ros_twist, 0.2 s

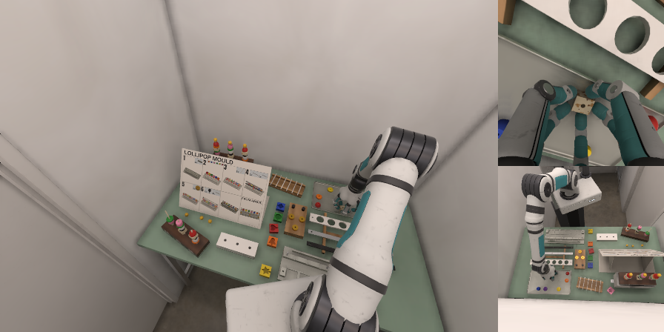R 500 -360 23, 0 0 -100, 78 62 0, 31, tips 0 -23 147, 23 -7 147, 14 19 147, -14 19 147, -22 -7 147. Base. Camera 22 173 878, 69 -10 -72, -14 -99 0

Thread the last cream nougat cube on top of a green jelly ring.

twist: {linear: {x: 0.000, y: 0.000, z: 0.000}, angular: {x: 0.00, y: 0.00, z: 0.00}}
gripper: {position: 0.011}
thumb: {thumb_x: 0.000, thumb_y: 0.020, thumb_z: 0.000}
index: {index_x: -0.013, index_y: 0.005, index_z: 0.001}
middle: {middle_x: -0.016, middle_y: -0.019, middle_z: 0.001}
ring: {ring_x: 0.011, ring_y: -0.014, ring_z: 0.001}
little: {little_x: 0.017, little_y: 0.005, little_z: 0.001}
cmd_vel: {linear: {x: 0.000, y: 0.000}, angular: {z: 0.00}}
